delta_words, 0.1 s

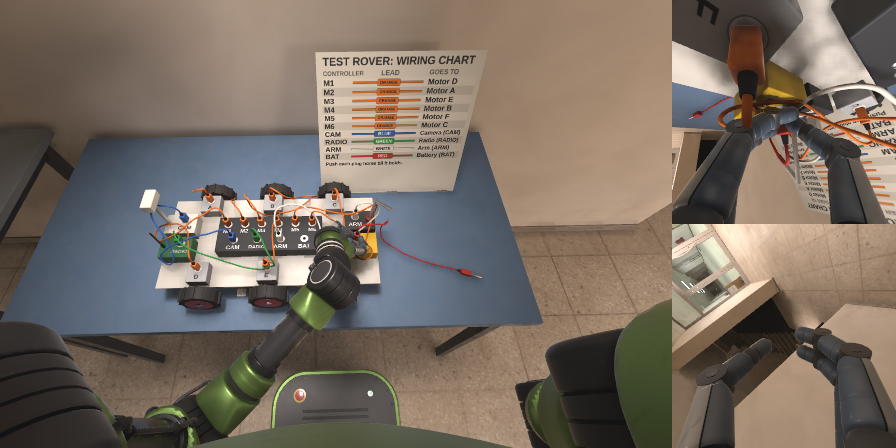R 858 438 33, 87 44 23, -50 78 38, 26, tips 0 -22 146, 12 21 147, -12 21 147. L 43 715 373, 41 75 53, -62 -20 76, 0, tips 0 10 143, 12 7 141, -12 -12 145. Base. Head -1 60. Camera 1648, 0 87 50, 100 0 0

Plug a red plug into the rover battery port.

R right 0 tipaway 0 open 1t500500500i500500500m500500500 L right 1 down 10 tipnear 1t500475486i500512492m500527485 B500500500
